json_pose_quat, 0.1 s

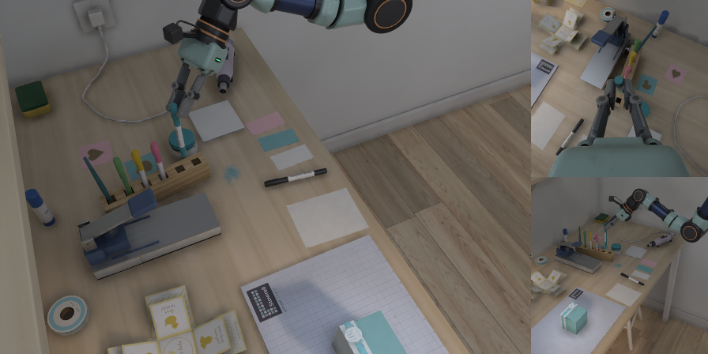R 498 -226 212, 70 2 -71, 5 -100 2, 13. Base. Camera 879 314 816, -47 -40 -79, -65 76 0
{"arm": {"position": [0.498, -0.226, 0.212], "rotation": [0.002, -0.925, -0.025, -0.380], "gripper": 0.013}, "base": [0.000, 0.000, 0.000]}

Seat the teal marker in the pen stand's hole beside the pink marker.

{"arm": {"position": [0.509, -0.233, 0.198], "rotation": [0.004, -0.925, -0.015, -0.380], "gripper": 0.000}}
